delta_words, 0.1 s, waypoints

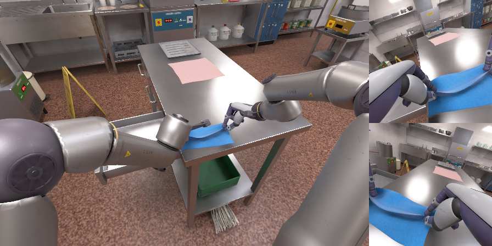R 171 514 527, -37 93 1, -25 -11 96, 0, tips 16 38 137, 23 53 138, 5 32 80, -11 28 71. L 2 513 468, 26 95 19, 37 9 -93, 0, tips 15 -41 138, 23 -56 138, 5 -33 83, -11 -28 71. Camera 1449, 0 69 73, 100 0 0

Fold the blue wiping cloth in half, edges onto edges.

R away 1 tipaway 0 open 1t501510497i499491496m500500500r500500500 L left 1 tipaway 0t502487496i499510496m500501496r500500500
